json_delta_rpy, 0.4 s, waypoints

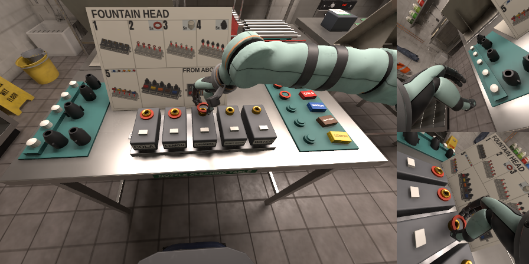R 551 -41 89, 0 0 -100, 81 59 0, 34, tips 12 15 104, 18 61 105, 4 62 105. L 462 483 142, 0 0 -100, -96 -26 0, 42, tips 12 -12 104, 18 -67 105, 4 -67 105. Base. Head -3 37. Camera 225 -4 405, 59 -5 -80, -6 -100 2

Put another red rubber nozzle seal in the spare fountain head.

{"right": {"position": {"x": 0.1, "y": 0.6, "z": -2.1}, "rotation": {"roll": 0.1, "pitch": 0.0, "yaw": 0.0}, "grip": 0.23, "thumb": {"thumb_x": 1.0, "thumb_y": 6.5, "thumb_z": -0.5}, "index": {"index_x": 0.0, "index_y": -3.9, "index_z": -0.9}, "middle": {"middle_x": 0.0, "middle_y": -3.0, "middle_z": -1.0}}, "left": {"position": {"x": 0.1, "y": 0.2, "z": -0.1}, "rotation": {"roll": -0.2, "pitch": 0.0, "yaw": -0.7}, "thumb": {"thumb_x": 0.6, "thumb_y": 0.5, "thumb_z": 0.6}, "index": {"index_x": 0.0, "index_y": -0.8, "index_z": 0.4}, "middle": {"middle_x": 0.0, "middle_y": -0.2, "middle_z": 0.5}}}
